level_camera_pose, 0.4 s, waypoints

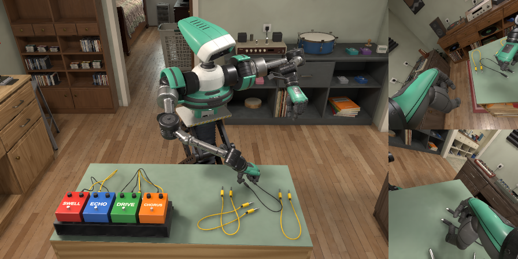R 209 962 1094, -4 100 8, 89 0 46, 10, tips 17 29 106, 18 64 107, 6 44 74, -10 40 66, -21 39 60. L 427 730 1268, -6 99 -11, -31 8 95, 13, tips 15 -27 125, 15 -67 125, 6 -44 75, -10 -40 66, -21 -39 60. Base. Camera 992, -2 53 85, 100 3 0
R552740524496600508589500546010t500500500i500500500m500500500r500500500l500500500 L607683567494599489469508595013t500500500i500500500m500500500r500500500l500500500 B500500500

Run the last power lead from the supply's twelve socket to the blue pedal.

R552742524496600508589500546010t500500501i500502500m500500501r500500501l500500501 Ll501500500
